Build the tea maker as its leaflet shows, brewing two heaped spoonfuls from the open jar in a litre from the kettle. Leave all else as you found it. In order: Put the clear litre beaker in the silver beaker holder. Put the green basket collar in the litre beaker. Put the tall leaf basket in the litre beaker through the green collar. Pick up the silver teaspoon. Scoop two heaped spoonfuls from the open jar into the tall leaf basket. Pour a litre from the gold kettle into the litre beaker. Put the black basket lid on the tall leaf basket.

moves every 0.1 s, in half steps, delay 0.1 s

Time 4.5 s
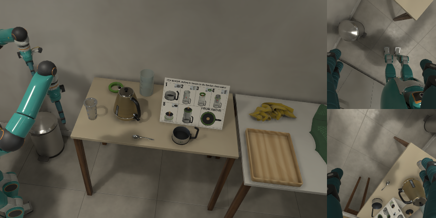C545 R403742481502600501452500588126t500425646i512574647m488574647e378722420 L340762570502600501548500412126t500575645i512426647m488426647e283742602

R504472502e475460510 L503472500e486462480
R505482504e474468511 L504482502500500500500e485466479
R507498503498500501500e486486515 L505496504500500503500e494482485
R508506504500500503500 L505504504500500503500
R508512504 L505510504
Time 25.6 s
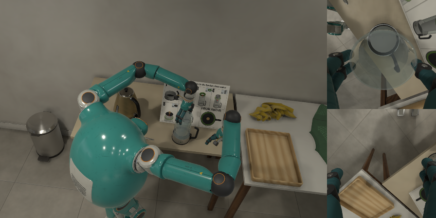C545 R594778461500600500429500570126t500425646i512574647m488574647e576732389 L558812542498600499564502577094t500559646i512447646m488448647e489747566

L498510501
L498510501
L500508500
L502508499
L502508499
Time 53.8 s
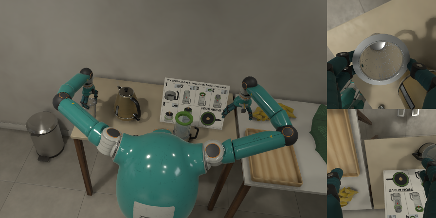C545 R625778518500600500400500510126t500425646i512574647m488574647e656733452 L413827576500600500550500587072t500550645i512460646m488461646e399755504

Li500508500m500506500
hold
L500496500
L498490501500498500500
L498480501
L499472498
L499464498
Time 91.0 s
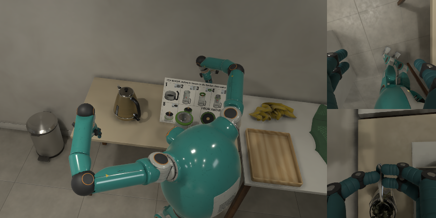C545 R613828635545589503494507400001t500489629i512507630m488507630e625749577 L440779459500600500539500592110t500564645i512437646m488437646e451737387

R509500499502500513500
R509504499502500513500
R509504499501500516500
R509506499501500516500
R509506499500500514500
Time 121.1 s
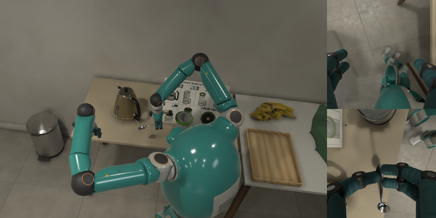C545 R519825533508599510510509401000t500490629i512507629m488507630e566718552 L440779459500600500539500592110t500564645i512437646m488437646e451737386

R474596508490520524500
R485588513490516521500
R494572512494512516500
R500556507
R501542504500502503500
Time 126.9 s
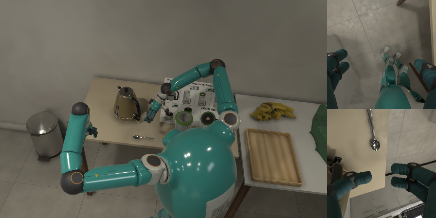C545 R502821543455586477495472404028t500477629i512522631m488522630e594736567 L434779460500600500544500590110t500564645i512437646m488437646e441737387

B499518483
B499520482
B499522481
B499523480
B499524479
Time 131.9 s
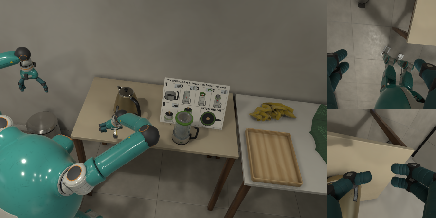C545 R448821519461586533410472468028t500477629i512522631m488522630e506736443 L346779550500600500600500493110t500564645i512437646m488437646e282737514

B499528475
B499526476
B499525477
B499524478
B499523480
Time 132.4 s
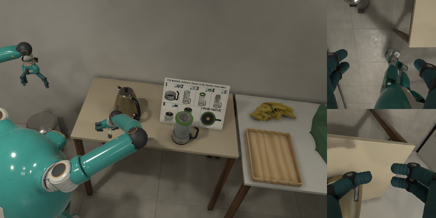C545 R444821519465586536407472476028t500477629i512522631m488522630e494736439 L344779560500600500599500484110t500564645i512437646m488437646e277737531

B499521481
B499520482
B499518483
B499517485
B499516487
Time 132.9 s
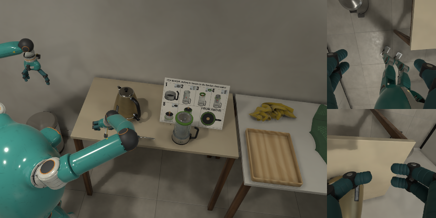C545 R440821521467586539406472483028t500477629i512522631m488522630e485736437 L344779568500600500597500478110t500564645i512437646m488437646e275737544

B499514488
B499512489
B499511490
B500509491
B500508493
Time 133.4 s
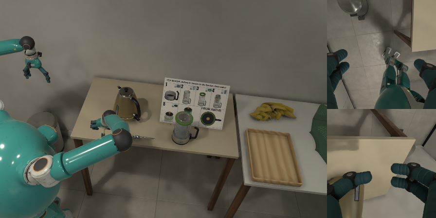C545 R438821521469586540405472487028t500477629i512522631m488522630e479736436 L344779573500600500596500473110t500564645i512437646m488437646e273737552

B500506495
B500505496
B500503497
hold
hold
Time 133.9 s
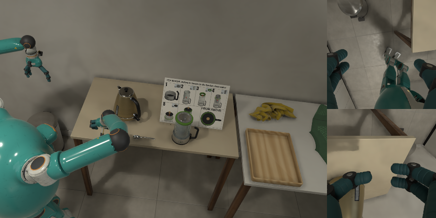C545 R437821522470586540405472488028t500477629i512522631m488522630e476736436 L344779575500600500596500472110t500564645i512437646m488437646e273737556

hold
hold
R497500502503498500500
R495500506504494499500
R493500507507492500500
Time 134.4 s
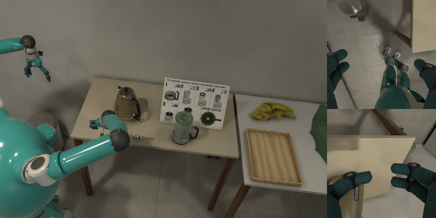C545 R437821522469586541405472487028t500477629i512522631m488522630e476736435 L344779575500600500596500472110t500564645i512437646m488437646e273737556

R491500511510490500500e500502503
R488498514514486500500e499502506
R485496518516484499500e501506504
R482498520519482499500e502512506
R482496523525480497500e501510504
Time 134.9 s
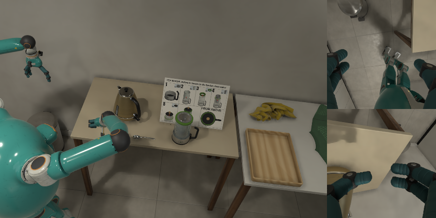C545 R434821526464581547407475472028t500477629i512522631m488522630e476737436 L344779575500600500596500472110t500564645i512437646m488437646e273737556

R482496523527480496500e502512506
R481494525528480495500e503514505
R482492530531478493500e503518508
R483490531536478489500e502516506
R486490532538480488500e502518506
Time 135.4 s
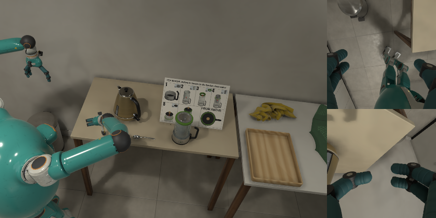C545 R428818534458569559414490450028t500477629i512522631m488522630e477741438 L344779575500600500596500472110t500564645i512437646m488437646e273737556

R488488532540482484500
R491486533543484482500
R494486533544486479500
R498486533544488476500e501520509
R503484532545492471500e503524508
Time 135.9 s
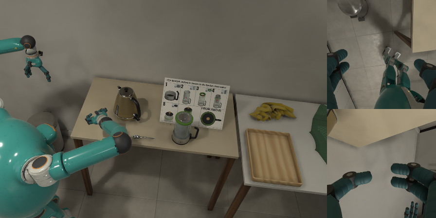C545 R426814543457549576425526440028t500477629i512522631m488522630e477746440 L344779575500600500596500472110t500564645i512437646m488437646e273737556

R509486530543496467500e503526508
R513486530544500465500e500526507
R519484528543502460500e500526507
R523488523541506457500e500528507
R529494521537510455500e501530509
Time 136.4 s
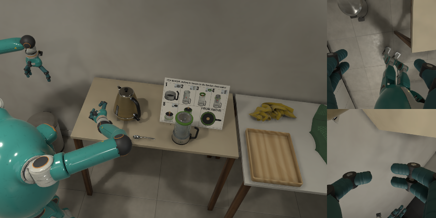C545 R430810551468528591442570458028t500477629i512522631m488522630e478753442 L344779575500600500596500472110t500564645i512437646m488437646e273736556

R534492518533514453500e500528507
R536496514529518451500e499528506
R539498507525522448500e497528507
R542500505521524446500e497528507
R544506501516526445500e499530506
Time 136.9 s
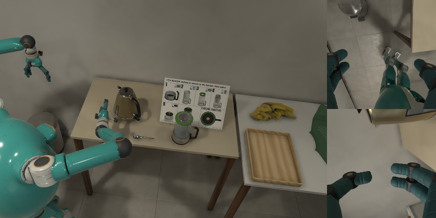C545 R440808555492511599477597487028t500477629i512522631m488522630e478760444 L344779575500600500596500472110t500564645i512437646m488437646e273737556

R545508495511528446500e498528504
R546510490505528448500e498528504
R546512485501530448500e498526504
R542514483496530449500e496528505
R541514481492530450500e495526503
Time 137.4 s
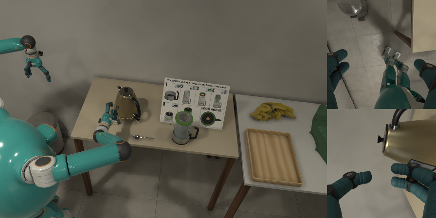C545 R454811552524502597529595491028t500477629i512522631m488522630e477769445 L344779575500600500596500472110t500564645i512437646m488437646e273737556

R540516477488530452500e495524503
R538518474486530456500e495524503
R535518473484528460500e497522502
R532516473481526462500e497520502
R528516473480524465500e497520502
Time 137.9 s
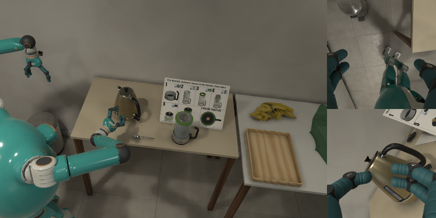C545 R464815546547500588557577470028t500477629i512522631m488522630e476774446 L344779575500600500596500472110t500564645i512437646m488437646e273737556

R525514473480522468500e497518502
R523516474481520472500e496516501
R520514476483518475500e496516501
R517510479484518477500e497514502
R512512479483516483500e497512502
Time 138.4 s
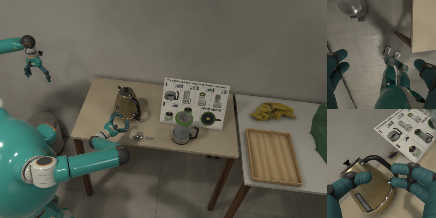C545 R471819539563499578567552447028t500477629i512522631m488522630e475778446 L344779575500600500596500472110t500564645i512437646m488437646e273737556

R510508483485512486500e498508501
R508504487489508488500e497506500
R505508489491506491500
R505502494497504495500
R502502496499502498500
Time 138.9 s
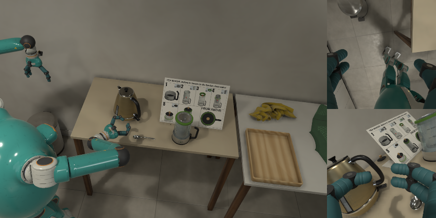C545 R473821535569500572567538436028t500477629i512522631m488522630e475780446 L344779575500600500596500472110t500564645i512437646m488437646e273737556

hold
R500500500
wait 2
Rt500498503i500502502m500502503
Rt500488510i500513510m500513511
Rt500470517i500532517m500532517
Rt500459514i500540514m500540514
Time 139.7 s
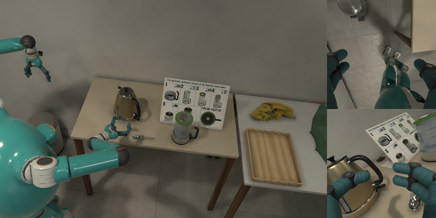C545 R473821534570500572567538436040t500471636i512528637m488529638e475780446 L344779575500600500596500472110t500564645i512437646m488437646e273737556

Rt500460506i500536506m500536506
hold
Rt500487498i500513498m500513498
hold
hold
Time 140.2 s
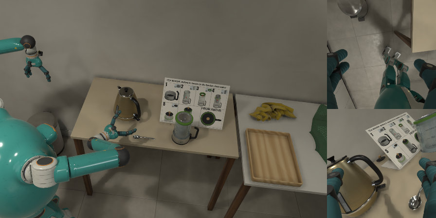C545 R473821534570500572567538436126t500426646i512571647m488571647e475780446 L344779575500600500596500472110t500564645i512437646m488437646e273737556

R504508517t500512500i500491500m500491500
R508516533t500513500i500488500m500488500
R509524548t500512500i500489500m500489500
R507528556t500508499i500490499m500490499
R508528560t500506500i500489500m500489500
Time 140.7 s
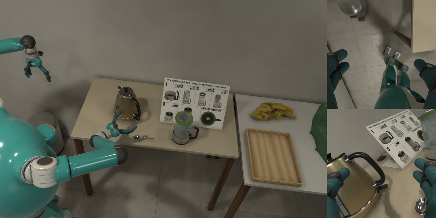C545 R475825542570500572566538436106t500438646i512561647m488561647e472783450 L344779575500600500596500472110t500564645i512437646m488437646e273737556

R510526559t500506500i500489500m500489500
R510522549t500506500i500488500m500488500
R508518536498500501500t500507500i500488500m500489500
R504510519t500507500i500488500m500489500
Rt500508500i500490500m500489500
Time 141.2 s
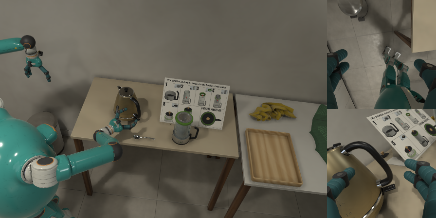C545 R477831555570500572566538435080t500447646i512544647m488545647e465788458 L344779575500600500596500472110t500564645i512437646m488437646e273737556

Rt500509500i500495500m500495500
Rt500509500i500496500m500495500
Rt500509500
Rt500499500i500497500m500496500
Rt500507499i500492499m500492499
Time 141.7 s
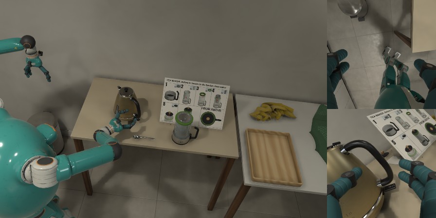C545 R477831555570500572566537435059t500460646i512536647m488536647e465789459 L344779575500600500596500472110t500564645i512437646m488437646e273737556

R506500505t500502500i500499500m500499500
R516500516504500502500t500511499i500494499m500494499
R526500526505500504500t500501500i500504500m500504500
R528502529505500504500i500503500
R531502530503500505500
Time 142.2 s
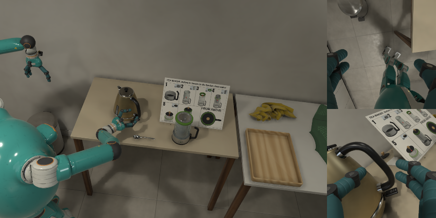C545 R481831559570500572566540436050t500465645i512532646m488532646e464789460 L344779575500600500596500472110t500564645i512437646m488437646e273737556

R529502528t500499500
R528500527
R528502527
R527500528
R526500526
